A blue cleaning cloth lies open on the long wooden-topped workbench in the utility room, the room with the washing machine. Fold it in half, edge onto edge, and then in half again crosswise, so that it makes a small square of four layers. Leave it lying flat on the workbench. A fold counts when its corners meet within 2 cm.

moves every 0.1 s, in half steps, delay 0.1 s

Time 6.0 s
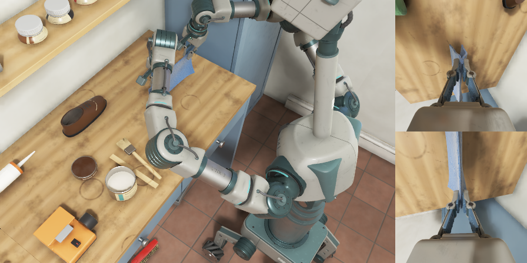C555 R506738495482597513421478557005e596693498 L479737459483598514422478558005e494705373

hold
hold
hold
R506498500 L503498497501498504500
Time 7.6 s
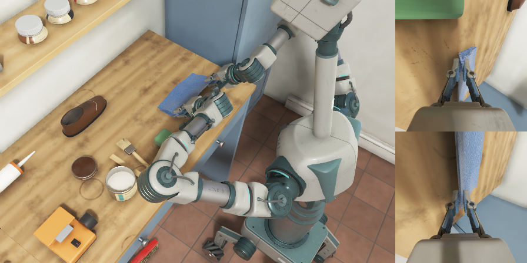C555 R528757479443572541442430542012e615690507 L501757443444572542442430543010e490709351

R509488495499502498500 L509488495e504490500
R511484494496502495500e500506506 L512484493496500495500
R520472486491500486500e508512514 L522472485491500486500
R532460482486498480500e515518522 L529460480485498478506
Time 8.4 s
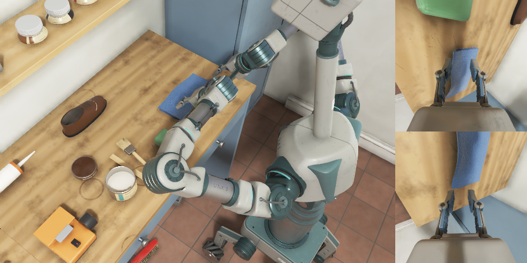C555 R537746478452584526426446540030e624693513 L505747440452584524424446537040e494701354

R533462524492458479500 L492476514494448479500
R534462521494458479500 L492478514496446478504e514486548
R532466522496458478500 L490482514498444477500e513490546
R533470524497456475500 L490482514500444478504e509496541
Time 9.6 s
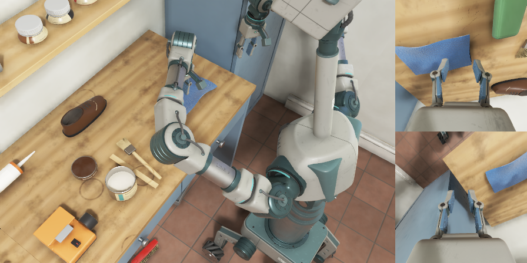C555 R557730494493600496411492455030e633703521 L498742451495600495429493430054e498699373

R517496511507480489500 L496504506509474495500
L500498500504490499500
hold
hold
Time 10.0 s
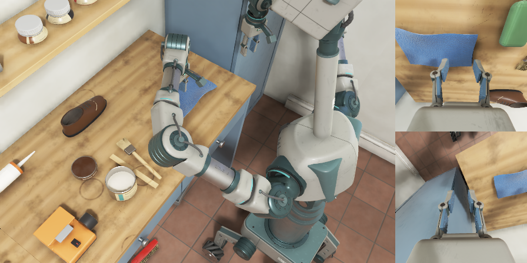C555 R560730496500600499417500444030e632702521 L498743453500600500441500419054e496701372

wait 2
R500496496 L501498497
L500498496
hold
R501496497
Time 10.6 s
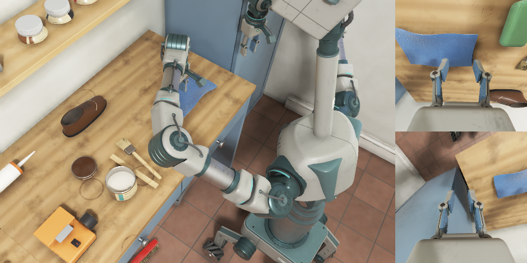C555 R560730496500600500417500445030e632702521 L498743453500600500441500419054e496701372

hold
hold
L485536484500502500514
L472574472e475536473
L477580474e477536479
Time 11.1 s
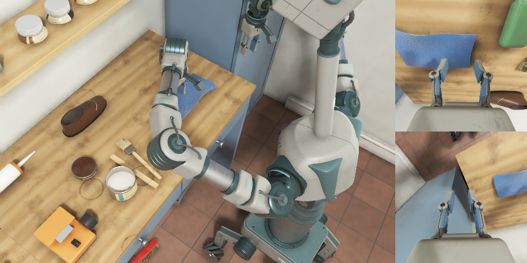C555 R560730496500600500417500445030e632702520 L496748451500600500440500420063e495702371

L491560488500502500500e485528495
L501542497e491520504
R504496499 L504528499500500500488
L506510504
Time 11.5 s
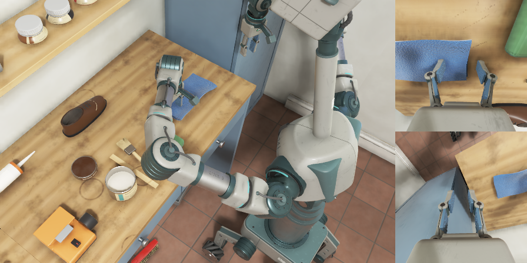C555 R560730496500600500417500445030e632702520 L493761449500600500439500420067e492708367

L509502507500500500477
L507504508
L507504508498500501482
L507504508
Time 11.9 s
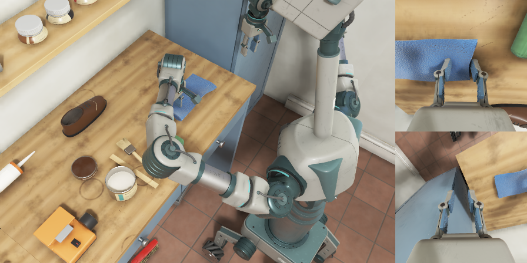C555 R560730496500600500417500445030e632702521 L495760451500600501439501420041e492708368

L507504508496500501490
L510506509496500501490
L511506511498500501490
L510508509500500500490
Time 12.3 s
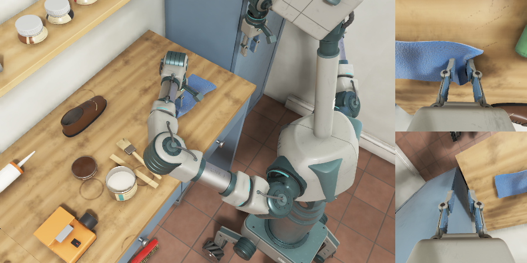C555 R560730496500600500417500445030e632702521 L497760453500600501440500420022e492707371

L509508507500500500490
L506508504497500499491
L504500505497500499494
L507472508493500505500
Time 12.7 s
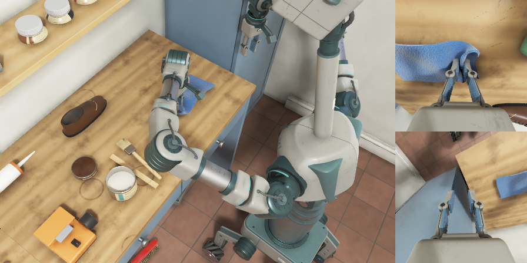C555 R560730496500600500417500445030e632702521 L498760455500600500439500420007e493707373

L511446513488500509500
L512454510492500507500
L507480502e512486515
Le504496505
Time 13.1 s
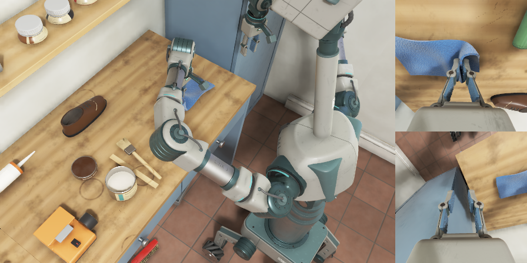C555 R560730496500600500417500445030e632702520 L500753457496600495440493421005e496703378

hold
L501496497
hold
hold
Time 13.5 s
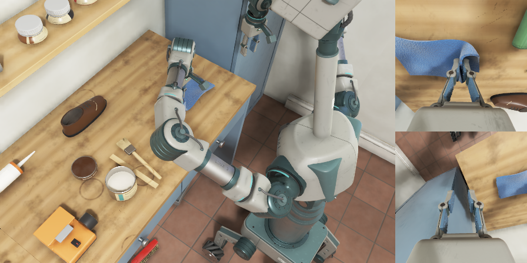C555 R560730496500600500417500445030e632702521 L500752457496600495440493421005e497702378

hold
L491512488505500496500
L484524480510500492500
L482528481510500492500
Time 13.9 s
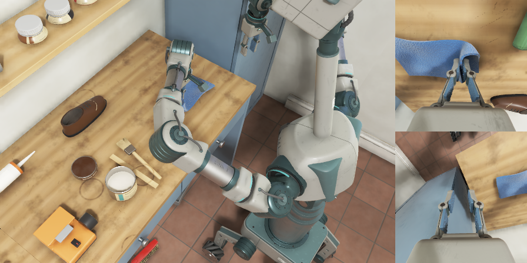C555 R560730496500600500417500445030e632702520 L499754456498600497439496420005e496703377

L485522484505500496519
L490510485
L492500484501500502532
L489498483
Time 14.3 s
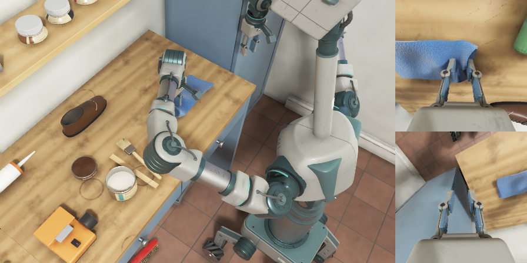C555 R560730496500600500417500445030e632702520 L496759453500600500439500421030e493707371

L489498483500500500521
L489500483
L490502485500500500518
L492502486
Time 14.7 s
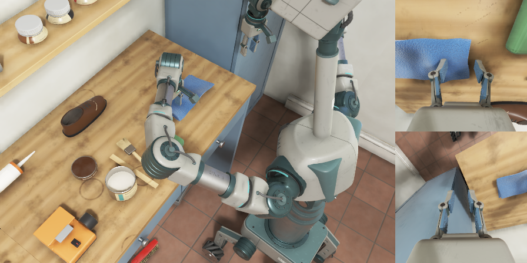C555 R560730496500600500417500445030e632702521 L493759449500600501439500421061e492708368

L495502487
L497500493
hold
hold
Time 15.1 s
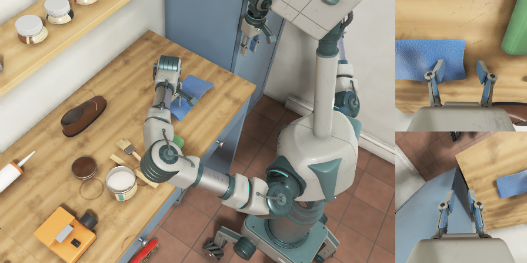C555 R560730496500600500417500445030e632702521 L492760448500600501439501421068e491709366

hold
R484498491500496500507 L501462497500500500497e509484512
R466500485500492500512 L499430492500500500494e514472503
R454502479500488500500 L494426468e510476481
R447504477500488500506 L487440438500500500496e505484456
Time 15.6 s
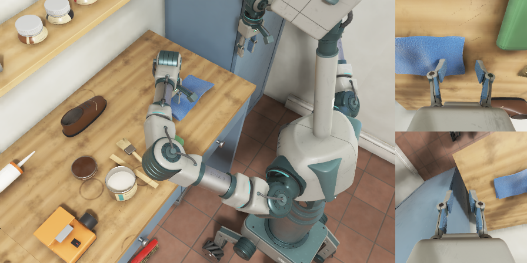C555 R556730495500600500418500442041e628701520 L491752447500600501439500420062e493705365

R437508475500486500500 L482446419e499496441
R432510472501486502505 L479444410500500500496e501498434
R430512473503484501500 L478446403e504500430
R430516473501484502503 L477450400498500501497e505504430
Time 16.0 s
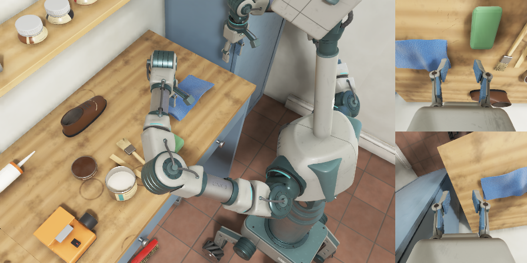C555 R543732490501600499424500434052e616701516 L488740432500600501439501420053e493703352

R432520472501486502500 L478458402e507508433
R433522476501486502500 L478464403e508514435
R438522477501486502500 L479470405e507518440
R443522479501486502500 L481476409e508520443
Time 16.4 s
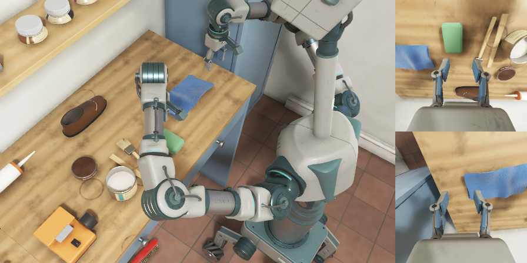C555 R528737484501600500432500426055e602702510 L482731411500600501440501420050e495705335

R453518484501488502500 L483482416
R463516488501492502500 L486488430
R480508493499496503500 L493492460
R497502497 L499496487
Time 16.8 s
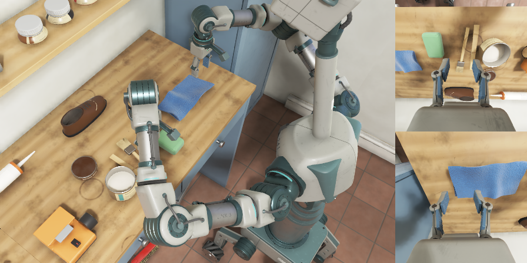C555 R516742480501600500439501421055e592705504 L478728393500600501440501420050e497709323

hold
hold
hold
hold
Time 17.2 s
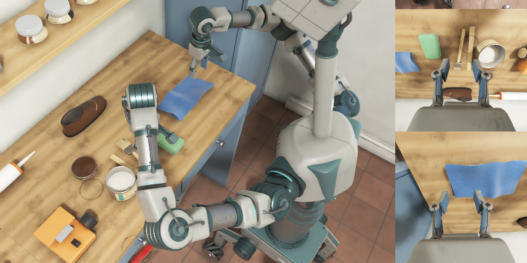C555 R515742480500600500439500420055e591705504 L477727391500600500440500420050e498710322

R503498501
R505498502
L503496503
hold
R502496499 L504496500
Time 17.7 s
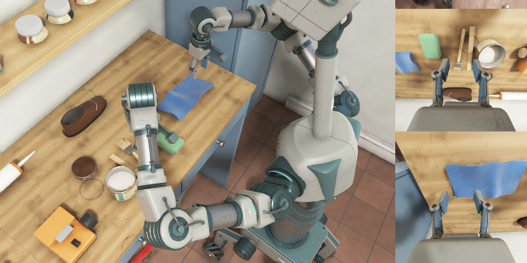C555 R516742480500600500439500420055e591705504 L477727392500600500440500420050e497710322

hold
R510518505500498500513
R526558512500496500500
R527578515498496501500
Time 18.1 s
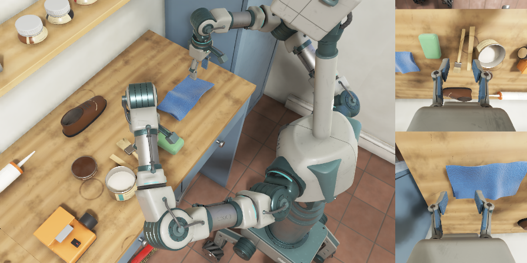C555 R517746481500600500440500420065e592706505 L477727391500600500440500420050e497710322

R516570509e507534525
R505550502e500522511
R504534499
R500520496500500500488
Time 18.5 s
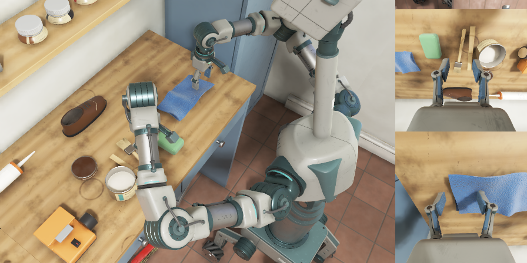C555 R519760483500600499441499419068e595712511 L477727392500600500440500420050e498710322

R497506493
R496500491502500499476
R496500491502500499500
R499504496
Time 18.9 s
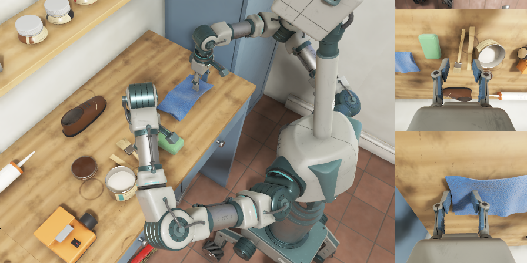C555 R518760480499600499441498419044e594713511 L477727391500600500440500420050e497710322

R499504498
L503496501
R503504501
hold
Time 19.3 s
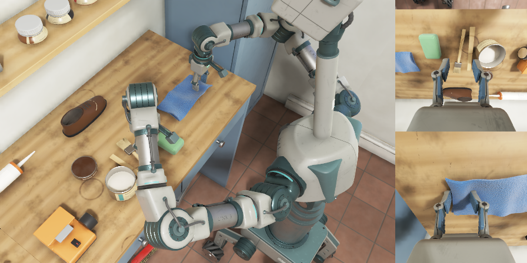C555 R518760480499600499442498419043e593713510 L477727391500600500440500420050e497710322

R502502499501500497490
R497502493501500497490
R494500489502500499490
R494504489503500497490
R496504489501500497490
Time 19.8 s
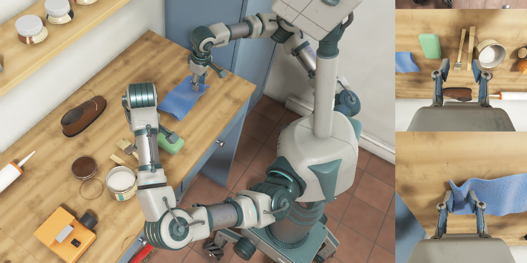C555 R516760478499600499441499419034e592713509 L477728392500600500440500420050e497710322

R498506490502500499490
R499506492500498500490
R500504496499498498490
R499486492502500495491
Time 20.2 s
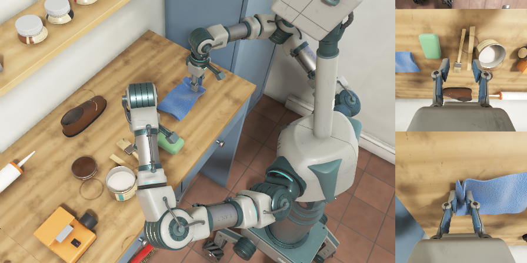C555 R515760477499600500441499419018e590713508 L477727392500600500440500420050e497710322

R495454487510500492493
R494446485512500491494
R498466490507500495495
hold
